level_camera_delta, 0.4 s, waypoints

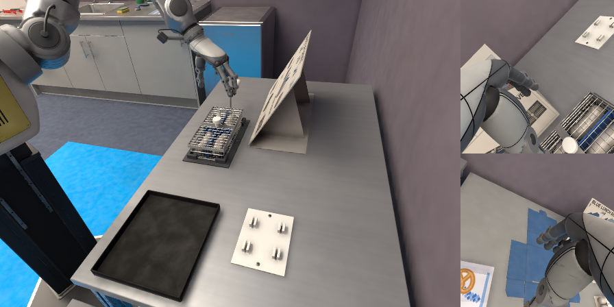R -369 325 44, 0 100 0, 79 0 -62, 104, tips 9 -10 133, 25 112 135, 7 113 135, -11 113 131. L -73 376 781, 2 100 -1, -84 2 54, 104, tips 9 10 133, 26 -112 135, 7 -112 136, -11 -43 71. Base. Camera 583, -4 63 77, 100 7 0

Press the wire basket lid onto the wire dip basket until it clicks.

done
